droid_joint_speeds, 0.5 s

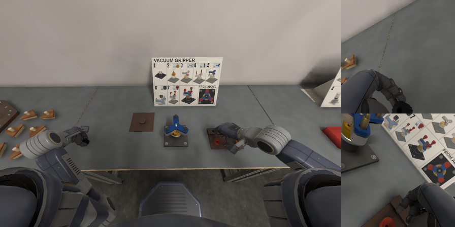R joints 97 75 -109 131 56 -51 18, 354 -244 65, 0 0 -100, 92 39 0, 27, tips 15 18 124, 15 76 126, 6 44 74, -10 40 66, -22 39 59. L joints 86 11 -41 119 14 -91 -7, 352 439 47, 0 -1 -100, -86 -52 0, 23, tips 15 -26 124, 24 -64 125, 7 -65 125, -9 -40 58, -21 -40 53. Torso joints 555. Base. Head 0 52. Camera 107 0 589, 61 0 -79, 0 -100 0

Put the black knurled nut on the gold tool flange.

[0.00, 0.00, 0.00, 0.00, 0.00, 0.00, 0.00, 0.72, 0.000, 0.000, 0.000, 0.000, 0.000, 0.000, 0.000, 0.000, 0.000, 0.000, 0.000, 0.000, 0.000, 0.000, 0.000, -0.29, 0.20, -0.27, 0.39, -0.17, -0.46, 0.62, 0.91, 0.000, -0.006, -0.003, 0.001, 0.003, 0.000, 0.000, 0.000, 0.000, -0.002, -0.001, -0.001, -0.001, -0.002, -0.004, 0.000, 0.000, 0.000, 0.000, 0.00, 0.00]
